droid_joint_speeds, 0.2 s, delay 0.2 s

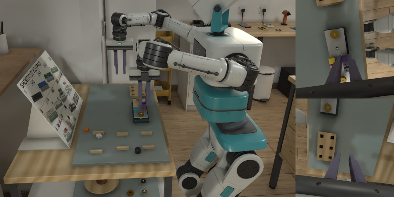R joints 108 50 -97 97 -77 96 -43, 471 -263 134, 0 0 -100, 100 0 0, 26. L joints 106 7 -101 100 -76 79 0, 368 -37 63, 0 0 -100, -100 1 0, 18. Torso joints 329. Base. Camera 460 1183 653, -8 -90 -42, -100 8 1

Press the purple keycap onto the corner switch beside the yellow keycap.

[0.00, 0.00, 0.00, 0.00, 0.00, 0.00, 0.00, 0.79, 0.02, -0.01, 0.02, -0.01, 0.02, 0.02, 0.00, 0.90, -0.002, 0.000, 0.000, 0.00]
